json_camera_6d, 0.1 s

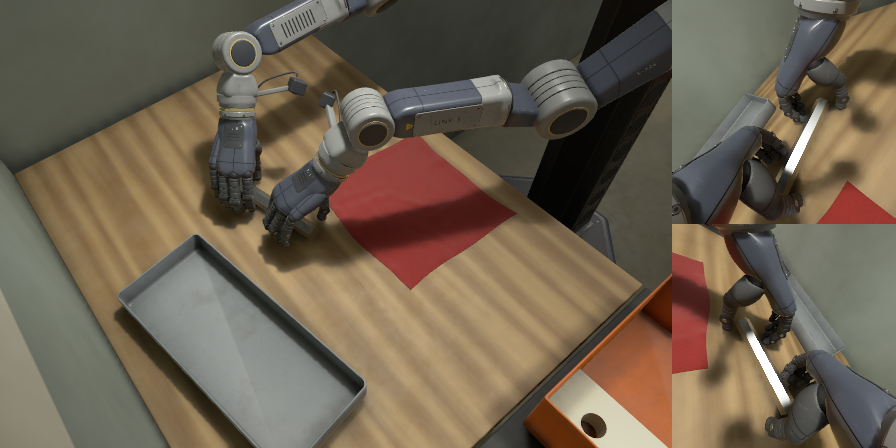R -150 -61 960, 5 59 81, -13 81 -58, 57, tips 15 11 124, 21 83 125, 4 83 125, -13 83 122, -27 84 109. L -59 -6 910, 5 58 81, 95 -28 15, 56, tips 15 -11 124, 21 -82 125, 4 -83 125, -12 -83 122, -28 -85 109. Base. Camera 1574, -5 -58 -81
{"right": {"position": [-0.150, -0.061, 0.960], "rotation": [0.990, 0.076, -0.115, -0.129, 0.806, -0.578], "gripper": 0.057, "thumb": [0.015, 0.011, 0.124], "index": [0.021, 0.083, 0.125], "middle": [0.004, 0.083, 0.125], "ring": [-0.013, 0.083, 0.122], "little": [-0.027, 0.084, 0.109]}, "left": {"position": [-0.059, -0.006, 0.910], "rotation": [-0.317, -0.762, 0.565, 0.947, -0.285, 0.149], "gripper": 0.056, "thumb": [0.015, -0.011, 0.124], "index": [0.021, -0.082, 0.125], "middle": [0.004, -0.083, 0.125], "ring": [-0.012, -0.083, 0.122], "little": [-0.028, -0.085, 0.109]}, "base": [0.000, 0.000, 0.000]}

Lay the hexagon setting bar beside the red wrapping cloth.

{"right": {"position": [-0.150, -0.061, 0.960], "rotation": [0.990, 0.078, -0.116, -0.131, 0.806, -0.578], "gripper": 0.057, "thumb": [0.015, 0.011, 0.124], "index": [0.021, 0.083, 0.125], "middle": [0.004, 0.083, 0.125], "ring": [-0.013, 0.082, 0.122], "little": [-0.027, 0.084, 0.109]}, "left": {"position": [-0.059, -0.003, 0.914], "rotation": [-0.318, -0.762, 0.564, 0.947, -0.284, 0.151], "gripper": 0.056, "thumb": [0.015, -0.011, 0.124], "index": [0.021, -0.082, 0.125], "middle": [0.004, -0.083, 0.125], "ring": [-0.012, -0.083, 0.122], "little": [-0.027, -0.084, 0.109]}, "base": [0.000, 0.000, 0.000]}
